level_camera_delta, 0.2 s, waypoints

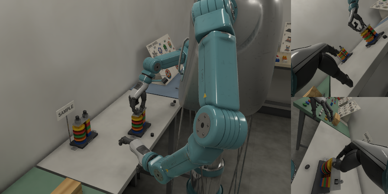R -37 584 1057, 1 100 -1, -76 0 -65, 6, tips 20 32 123, 17 62 125, 6 45 63. L -57 628 782, -41 77 49, 49 64 -59, 96, tips 15 12 123, 21 -106 124, 4 -106 125. Base. Camera 710, 0 44 90, 100 0 0

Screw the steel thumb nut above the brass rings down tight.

R499500501501525501494t498507499i500491497m500500500 L500500500 B500500500
